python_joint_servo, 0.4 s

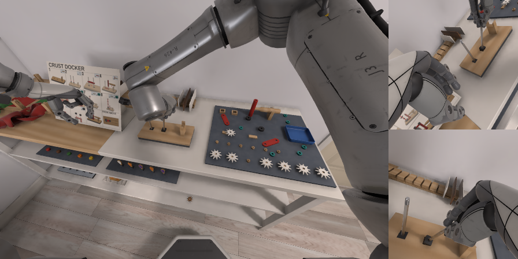R joints 120 18 -103 95 -112 72 -45, 584 134 147, 25 18 -95, 92 -36 17, 0, tips 17 43 134, 26 57 136, 7 56 135, -11 45 64. L joints 120 107 -129 108 -55 43 145, 511 406 203, 0 0 -100, -78 62 0, 30, tips 15 -28 135, 26 -74 136, 7 -74 135, -11 -44 71. Torso joints 630. Base. Head 0 46. Camera 135 4 530, 70 0 -72, 0 -100 0
right.servo_j([2.092, 0.310, -1.792, 1.657, -1.953, 1.262, -0.781])
right.gripper.move(0.000)
right.move_thumb(0.017, 0.043, 0.134)
right.move_index(0.026, 0.057, 0.136)
right.move_middle(0.007, 0.056, 0.135)
right.move_ring(-0.011, 0.045, 0.064)
left.servo_j([2.096, 1.865, -2.259, 1.876, -0.960, 0.755, 2.530])
left.gripper.move(0.030)
left.move_thumb(0.015, -0.028, 0.135)
left.move_index(0.026, -0.074, 0.136)
left.move_middle(0.007, -0.074, 0.135)
left.move_ring(-0.011, -0.044, 0.071)
torso.move(0.630)
base.move(0.000, 0.000, 0.000)
head.move(0.002, 0.797)

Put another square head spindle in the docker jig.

right.servo_j([2.081, 0.300, -1.781, 1.566, -1.868, 1.257, -0.923])
right.move_thumb(0.017, 0.048, 0.132)
right.move_index(0.025, 0.055, 0.135)
right.move_middle(0.007, 0.053, 0.134)
head.move(0.003, 0.797)
